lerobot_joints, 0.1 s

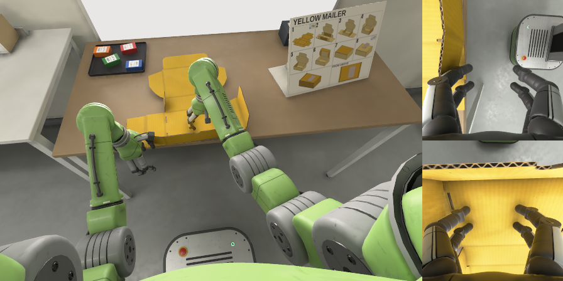R joints -17 16 37 55 51 -136 -24, 562 -48 757, 1 1 -100, -3 100 1, 79, tips 18 -47 146, 18 48 146, -18 47 146, -18 -47 146. L joints 6 -32 75 67 71 -143 57, 427 172 769, 1 -24 -97, -100 -3 0, 71, tips 19 43 146, 18 -43 147, -18 -44 147, -18 44 146. Torso joints 597. Base. Camera 93 -8 1427, 50 -7 -87, -13 -99 0
{"right_j1.pos": -17.1, "right_j2.pos": 15.8, "right_j3.pos": 37.1, "right_j4.pos": 54.7, "right_j5.pos": 51.5, "right_j6.pos": -136.3, "right_j7.pos": -23.5, "right_grip.pos": 62, "right_thumb_x.pos": 18.1, "right_thumb_y.pos": -47.1, "right_thumb_z.pos": 146.1, "right_index_x.pos": 18.4, "right_index_y.pos": 47.7, "right_index_z.pos": 145.7, "right_middle_x.pos": -18.4, "right_middle_y.pos": 47.3, "right_middle_z.pos": 146.2, "right_ring_x.pos": -18.4, "right_ring_y.pos": -47.3, "right_ring_z.pos": 145.7, "left_j1.pos": 5.7, "left_j2.pos": -32.5, "left_j3.pos": 75.1, "left_j4.pos": 67.3, "left_j5.pos": 71.3, "left_j6.pos": -143.2, "left_j7.pos": 57.4, "left_grip.pos": 56, "left_thumb_x.pos": 18.7, "left_thumb_y.pos": 43.3, "left_thumb_z.pos": 146.3, "left_index_x.pos": 18.4, "left_index_y.pos": -43.5, "left_index_z.pos": 146.7, "left_middle_x.pos": -18.4, "left_middle_y.pos": -43.7, "left_middle_z.pos": 146.8, "left_ring_x.pos": -18.4, "left_ring_y.pos": 43.5, "left_ring_z.pos": 146.5, "t1.pos": 597.0, "forward.pos": 0.0, "left.pos": 0.0, "turn_left.pos": 0.0}

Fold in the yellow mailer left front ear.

{"right_j1.pos": -16.9, "right_j2.pos": 16.4, "right_j3.pos": 35.3, "right_j4.pos": 54.2, "right_j5.pos": 50.3, "right_j6.pos": -134.7, "right_j7.pos": -24.5, "right_grip.pos": 62, "right_thumb_x.pos": 18.1, "right_thumb_y.pos": -47.2, "right_thumb_z.pos": 146.1, "right_index_x.pos": 18.4, "right_index_y.pos": 47.7, "right_index_z.pos": 147.7, "right_middle_x.pos": -18.4, "right_middle_y.pos": 47.6, "right_middle_z.pos": 146.3, "right_ring_x.pos": -18.4, "right_ring_y.pos": -47.7, "right_ring_z.pos": 147.0, "left_j1.pos": 4.8, "left_j2.pos": -26.6, "left_j3.pos": 73.4, "left_j4.pos": 62.8, "left_j5.pos": 70.3, "left_j6.pos": -141.9, "left_j7.pos": 57.3, "left_grip.pos": 63, "left_thumb_x.pos": 18.7, "left_thumb_y.pos": 45.3, "left_thumb_z.pos": 146.3, "left_index_x.pos": 18.4, "left_index_y.pos": -49.5, "left_index_z.pos": 146.7, "left_middle_x.pos": -18.4, "left_middle_y.pos": -45.7, "left_middle_z.pos": 146.8, "left_ring_x.pos": -18.4, "left_ring_y.pos": 45.5, "left_ring_z.pos": 146.5, "t1.pos": 596.0, "forward.pos": 0.2, "left.pos": 0.0, "turn_left.pos": 0.0}
